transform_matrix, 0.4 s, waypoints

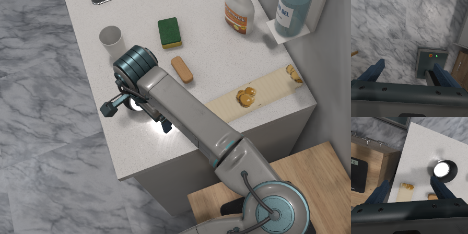R 404 -495 1125, -3 4 -100, 91 41 -1, 93. L 451 378 1107, 0 0 -100, 0 -100 0, 110. Camera 22 -526 1947, 40 -2 -92, -33 -94 -12
right matrix: -0.405 0.914 -0.029 0.404 0.913 0.406 0.036 -0.495 0.045 -0.012 -0.999 1.125; gripper: 0.093
left matrix: 1.000 -0.001 -0.001 0.451 -0.001 -1.000 0.000 0.378 -0.001 0.000 -1.000 1.107; gripper: 0.110

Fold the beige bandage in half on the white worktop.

right matrix: 0.421 0.906 -0.052 0.431 0.907 -0.421 0.016 -0.550 -0.007 -0.054 -0.999 1.079; gripper: 0.086
left matrix: 1.000 -0.001 0.000 0.450 -0.001 -1.000 0.000 0.378 0.000 0.000 -1.000 1.107
